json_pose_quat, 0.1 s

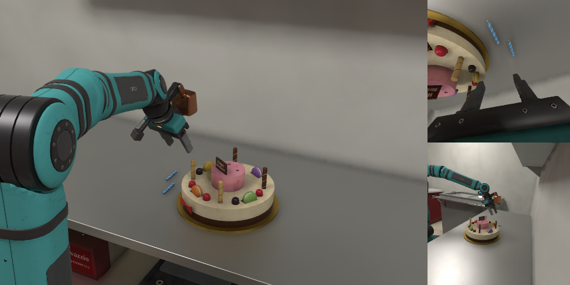R 742 113 935, 50 -12 -86, 25 97 0, 62. Camera -293 -430 1489, 83 35 -43, 39 -92 1
{"arm": {"position": [0.742, 0.113, 0.935], "rotation": [0.263, 0.123, 0.956, -0.031], "gripper": 0.062}}

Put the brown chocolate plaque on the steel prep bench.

{"arm": {"position": [0.731, 0.076, 0.964], "rotation": [0.177, 0.180, 0.967, -0.032]}}
